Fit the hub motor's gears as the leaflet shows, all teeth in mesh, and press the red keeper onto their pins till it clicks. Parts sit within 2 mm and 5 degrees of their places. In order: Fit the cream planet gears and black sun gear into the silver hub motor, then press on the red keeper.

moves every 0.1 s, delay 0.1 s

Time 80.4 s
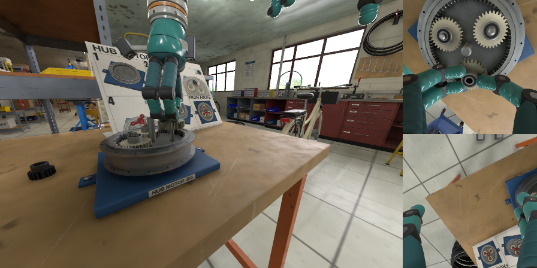C516 R545471308500600500402500478126t500425646i512574647m488574647e612446296 L489512312498600492506508600013t500517629i512487631m488486631e422444285

L500505500
L500505500
L499505500
L499505500
L500505500
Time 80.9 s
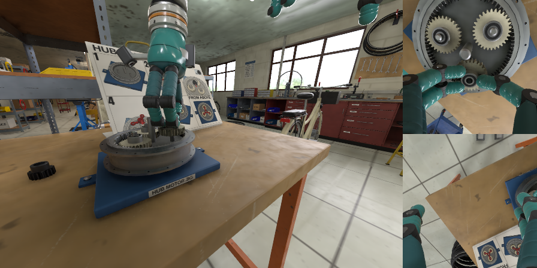C516 R549470305500600500402500478126t500425646i512574647m488574647e615444293 L492514309498600492506508600013t500517629i512487631m488486631e425444283

L500505500
L500505500
L500505500
L500505500
L500505500
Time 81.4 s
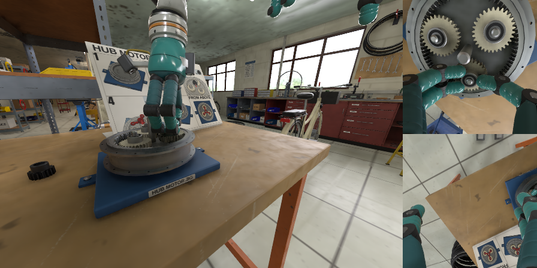C516 R549470305500600500402500478126t500425646i512574647m488574647e615444293 L492516309498600492506508600013t500517629i512487631m488486631e425446283

hold
Lt500493497i500509495m500508496
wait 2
Lt500496499i500504498m500504498
L500501500t500499500i500501500m500501500
L500500500t500502500i500498500m500498500
Lt500503500i500497500m500497500
L500500500t500504500i500496500m500496500
Lt500507500i500492500m500493500
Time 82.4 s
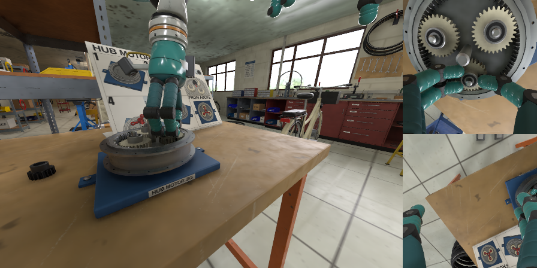C516 R545471308500600500402500478126t500425646i512574647m488574647e612446296 L488518312498600492506508600018t500519629i512484631m488484631e422448286

Lt500507501i500494500
Lt500506501
L500499500t500503501i500499499m500499499
L500495500
L500489500t500499501
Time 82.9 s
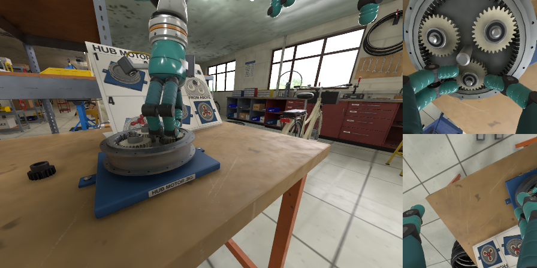C516 R549470305500600500402500478126t500425646i512574647m488574647e615444293 L492517309498600492506508600031t500527629i512478631m488478630e425446283

L498481500500501500500t500497500
L493476499500502500500t500496500
L478477496500503500500e481484488
L463483492500504500500
L453489489500505500500
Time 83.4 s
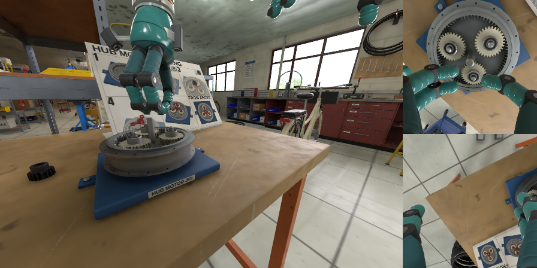C516 R549470305500600500402500478126t500425646i512574647m488574647e615444293 L485506308498600493510507599028t500523630i512478630m488478630e421441280

L448496488499506500500
L447499489499506500500
L448504489499506500500
L449509489499506500500
L452515490499506500500
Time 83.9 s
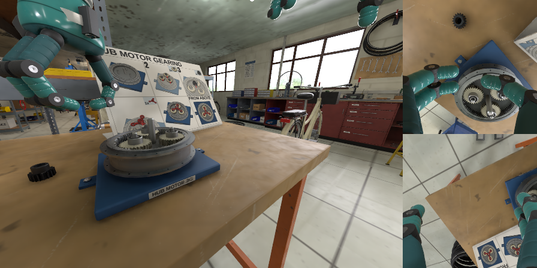C516 R545472308500600500402500478126t500425646i512574647m488574647e612446295 L453507304498600492521508597027t500523630i512478630m488478630e395443268

L460524492500505500500e476509476
L471530494500505500500
L483529496500504500500
L492525498500503500500
L497519500
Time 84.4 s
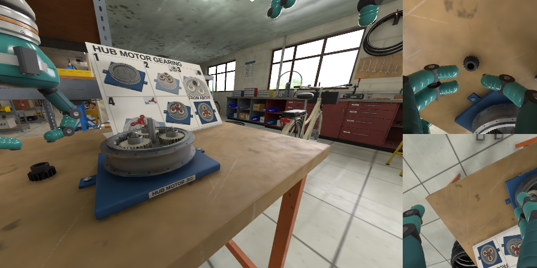C516 R545472308500600500402500478126t500425646i512574647m488574647e612446296 L437521300498600492530508595027t500523630i512478630m488478630e383448257

L500513500500501501500
L500506500
L500501500500500500500
hold
L500500500
hold
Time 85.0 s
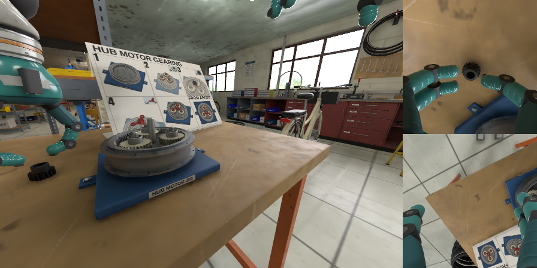C516 R545472308500600500402500478126t500425646i512574647m488574647e612446296 L436525300497600492531508595027t500523630i512478630m488478630e382451258

L501502500
L502503499
L502505499
L501507500
L500507500
L500506500
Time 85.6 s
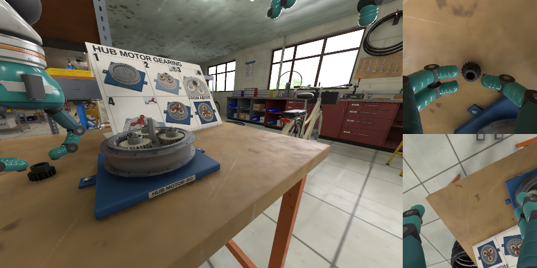C516 R545472308500600500402500478126t500425646i512574647m488574647e612446296 L437528300497600492531508595027t500523630i512478630m488478630e382452258

hold
L500501500
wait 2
Lt500496500i500505501m500504501
Li500505501
Lt500496500i500505500m500505500
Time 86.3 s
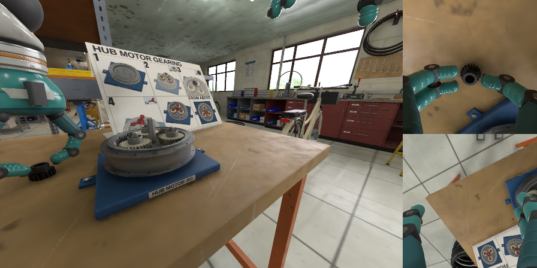C516 R545472308500600500402500478126t500425646i512574647m488574647e612446296 L437529300497600492531508595026t500522630i512479631m488479630e382453259

Lt500497500i500506500m500505500
Lt500497500i500506500m500505500
Lt500497500i500506500m500505500
Lt500496500m500505500
Lt500500499i500502499m500501499
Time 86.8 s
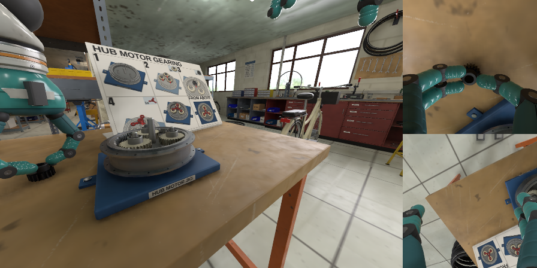C516 R545472308500600500402500478126t500425646i512574647m488574647e612446296 L437529300497600492531508595012t500517630i512488631m488487631e382453259

Lt500497497i500504497m500503498
L500501500t500495496i500505496m500504497
hold
Lt500494497i500506497m500505497
Lm500505498
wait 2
L500497500
L500493500t500493497i500507497m500506497
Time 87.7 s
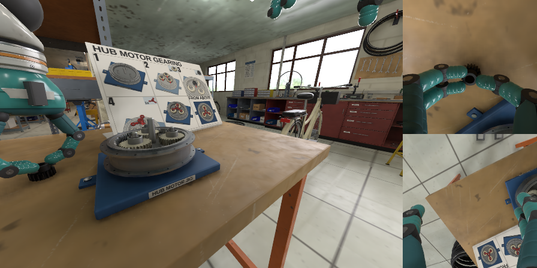C516 R545472308500600500402500478126t500425646i512574647m488574647e612446296 L437529300497600492531508595011t500516629i512489631m488487630e382453259

L501487501t500494497i500506497
L503483501500501499500
L507478502500502499500
L513474503500502500500e507486506
L522472506501502500500e515484511
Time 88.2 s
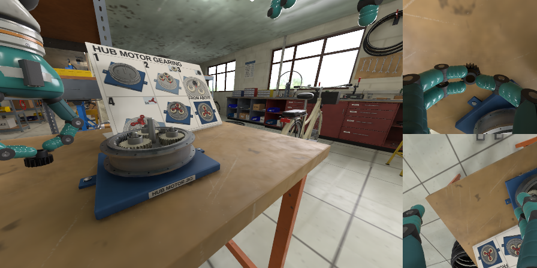C516 R545472308500600500402500478126t500425646i512574647m488574647e612446296 L438522301498600492532508594011t500516629i512489631m488488631e383450258

L530473508501502500500
L538476509501503500500
L541479510501503500500
L544481511501502499500
L544484511501502499500
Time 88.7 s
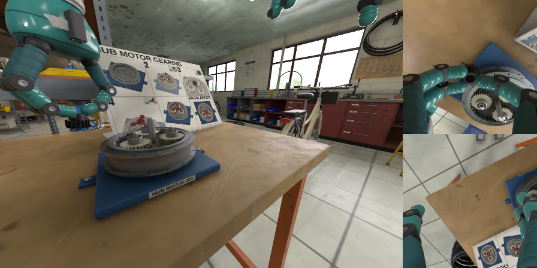C516 R545472308500600500402500478126t500425646i512574647m488574647e612446296 L456508305497600494537506593011t500516629i512489631m488488631e394443268

L540488510501503499500
L535492508501502499500e528493515
L528496506501502499500
L520500505
L512504503
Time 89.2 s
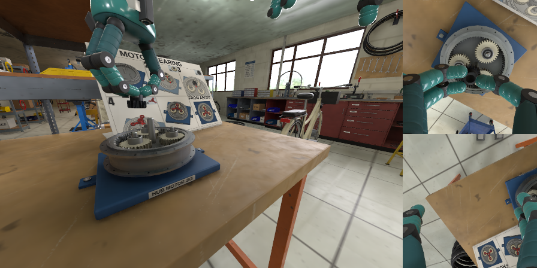C516 R545472308500600500402500478126t500425646i512574647m488574647e612446296 L476502310498600496541505591011t500516629i512489631m488488630e411440278

L504506501501500500500
L501505500
hold
hold
hold
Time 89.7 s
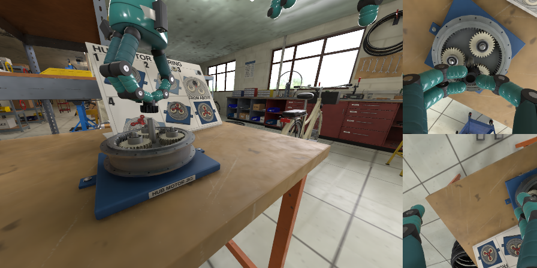C516 R545472308500600500402500478126t500425646i512574647m488574647e612446296 L480504311499600497541504591011t500516629i512489631m488488630e413441280

L499501500502501499500
L498503499505502497500
L499504499505502497500
L500504500
L500505501
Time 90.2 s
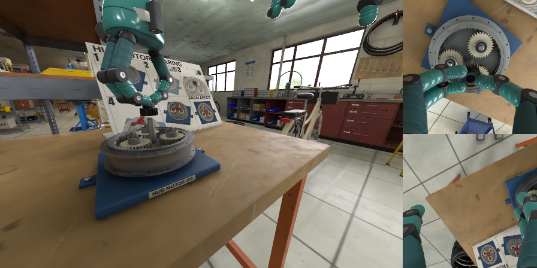C516 R545472308500600500402500478126t500425646i512574647m488574647e612446296 L479505311502600502543497590011t500516629i512489631m488488630e410441279

L500506500
L500505500
L500505500
L500505500
L500505500
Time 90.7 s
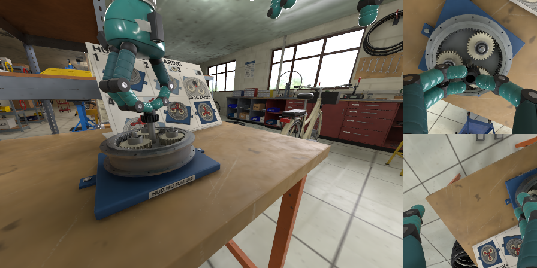C516 R545472308500600500402500478126t500425646i512574647m488574647e612446296 L479508311502600502543497590011t500516629i512489631m488488630e410443279

L500505500
L500505500
L500506500
L500506500
L500505501
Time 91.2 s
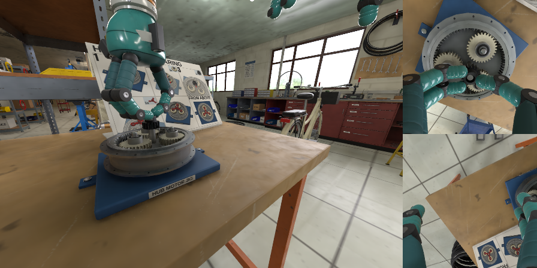C516 R545472308500600500402500478126t500425646i512574647m488574647e612446296 L479511311502600502543497590011t500516629i512489631m488488630e410444280

L500505501
L500505501
L500506501t500493497i500507496
L500506500i500508496m500507497
L500506500t500492496i500509495m500507496
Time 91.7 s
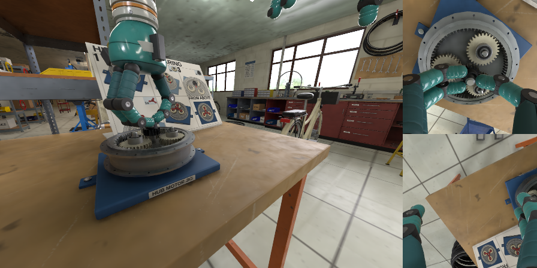C516 R549470305500600500402500478126t500425646i512574647m488574647e615444293 L483513308502600502543497590011t500516629i512489631m488488630e414445278

L500505500t500493496i500508496m500506497
L500505500t500494497i500506496m500505497
L500505500
L500505501
L500504501
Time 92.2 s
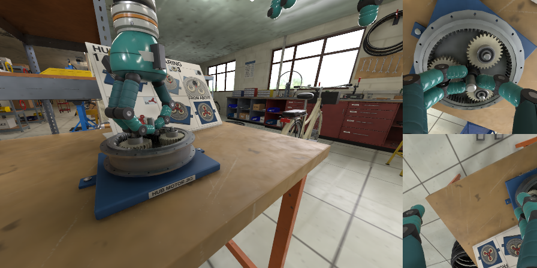C516 R545472308500600500402500478126t500425646i512574647m488574647e612446296 L480517311502600502543497590010t500516630i512489631m488488630e410448281

L500500500i500507496
Lt500493496m500506497
hold
hold
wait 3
L499500501t500497498i500503498m500503499
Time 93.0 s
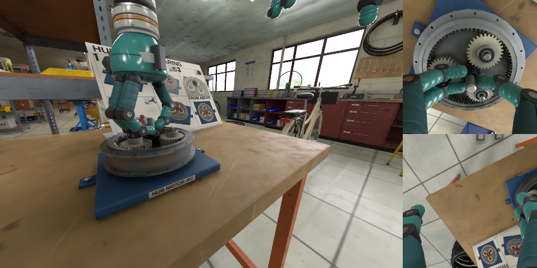C516 R545472308500600500402500478126t500425646i512574647m488574647e612446296 L480517311502600502543497590010t500516630i512489631m488488630e410448281

Lt500501500i500499500m500499500
Lt500502500i500498500m500498500
Lt500503500i500497500m500497500
Lt500505500i500496500m500495500
Li500493500m500493500
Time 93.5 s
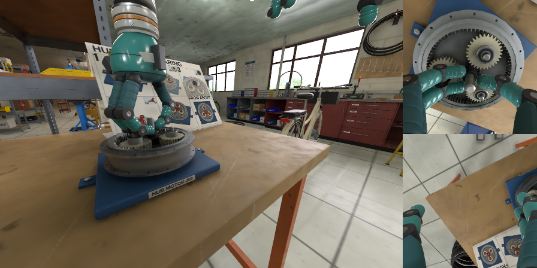C516 R549470305500600500402500478126t500425646i512574647m488574647e615444293 L483516308502600502543497590015t500518630i512486631m488486630e413446278

Lm500492501
Lm500493501
hold
Lm500496501
Lt500499500
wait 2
L500496500t500505500i500495500m500493501
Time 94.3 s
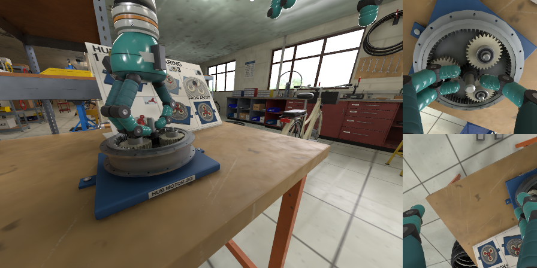C516 R545472308500600500402500478126t500425646i512574647m488574647e612446296 L479517311502600502543498590024t500521630i512480631m488479630e410448281

L499490500m500492501
L494484500500502500500m500495501
L487482500500503500500m500501500
L474486501500506500500
L461491502499508500500
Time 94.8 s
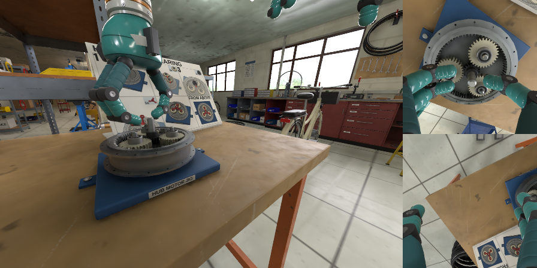C516 R545472308500600500402500478126t500425646i512574647m488574647e612446296 L477511311501600502545498589034t500526629i512475631m488473631e408445279

L452496502499509501500
L448498502499510501500
L448499502499510501500
L448500502499510501500e474502475
L450500502499510501500e477500474
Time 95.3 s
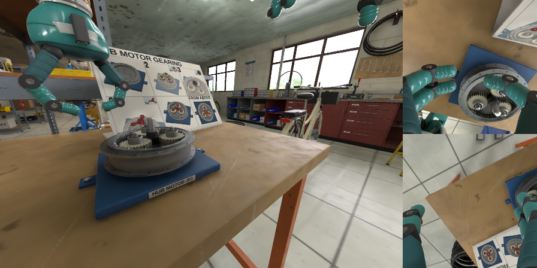C516 R545472308500600500402500478126t500425646i512574647m488574647e612446296 L451508312501600500560499580034t500526630i512475631m488475631e391447266

L449501502499510501500e479502475
L447501503499510501500e482503477
L446499504499510501500e484503478
L448500503500510501500e487502480
L448501502500511502500
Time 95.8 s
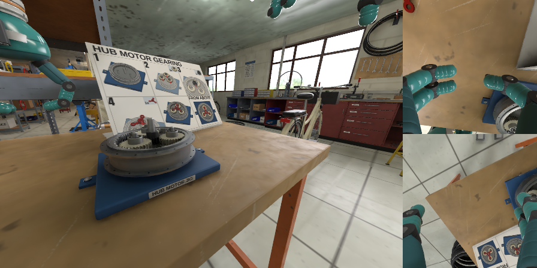C516 R545472308500600500402500478126t500425646i512574647m488574647e612446296 L422508313500600498574501567034t500526630i512475631m488475631e380448253

L449502502499511502500
L448504503499510501500
L449510503500510501500
L453515502500510502500
L462522501500509502500
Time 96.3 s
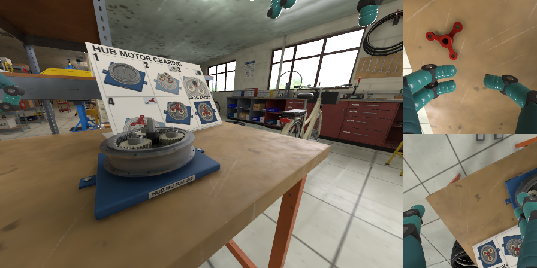C516 R545472308500600500402500478126t500425646i512574647m488574647e612446296 L393511315498600498586503551034t500526630i512475631m488475631e374450244

L472527501500508501500
L482527501500507501500
L492523501500505501500e500503502
L497518500500503501500e500503500
L500511500e500503501
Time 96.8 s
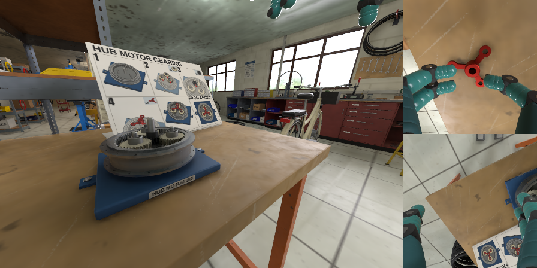C516 R545472308500600500402500478126t500425646i512574647m488574647e612446296 L379524315496600498592505538034t500526630i512475631m488475631e373455243

L500506500500501500500
hold
hold
L501500500
hold
hold
